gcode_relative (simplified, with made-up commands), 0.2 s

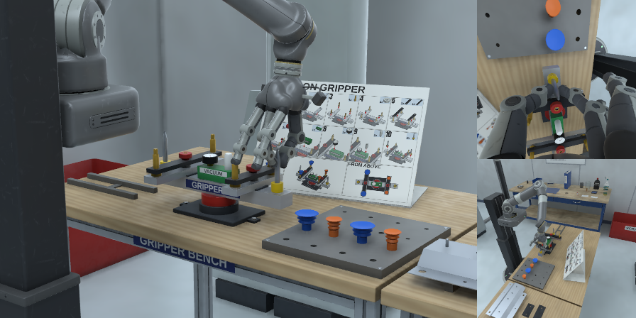R 472 -186 157, -16 3 -99, -97 17 16, 6, tips 0 -17 176, 30 95 176, 0 13 177, -30 94 177. Base. Camera -924 -1084 555, 79 57 -24, 58 -81 -1

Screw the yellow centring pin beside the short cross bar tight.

G91 G1 X-0.5 Y1.0 Z-0.1 A-0.1 B0.0 C2.5 S0.0
M100 (thumb) 0.0 -13.6 6.3
M100 (middle) 0.0 18.5 9.5
